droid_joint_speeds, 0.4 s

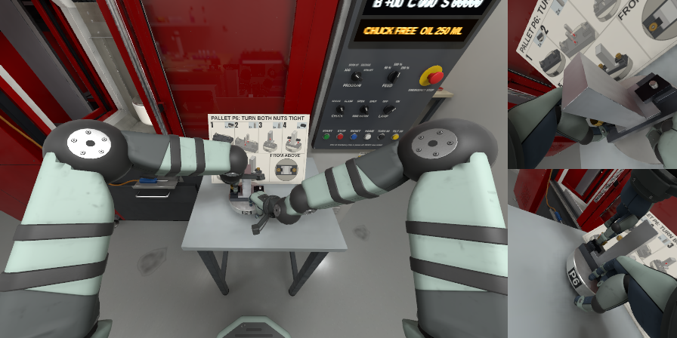R joints 129 11 36 121 13 30 -21, 476 -1 950, 12 18 -98, 87 45 19, 22, tips 13 15 105, 13 64 105, 5 36 62, -9 34 55. L joints 126 7 53 97 62 4 11, 550 74 998, -1 1 -100, -97 -26 1, 18, tips 13 -17 104, 13 -61 105, 5 -36 62, -8 -34 56. Torso joints 742. Base. Head 0 43. Camera 133 0 1480, 73 0 -69, 0 -100 0

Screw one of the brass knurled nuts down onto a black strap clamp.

[0.00, 0.00, 0.00, 0.00, 0.00, 0.00, 0.00, 0.76, 0.000, 0.000, 0.000, 0.000, 0.000, 0.000, 0.000, 0.000, 0.000, 0.000, 0.000, 0.000, 0.00, 0.02, -0.01, 0.01, -0.01, 0.01, -0.01, 1.00, 0.000, -0.027, 0.000, 0.000, 0.027, 0.000, 0.000, 0.000, 0.000, 0.000, 0.000, 0.000, 0.000, 0.000, 0.000, 0.000, 0.00, 0.00]
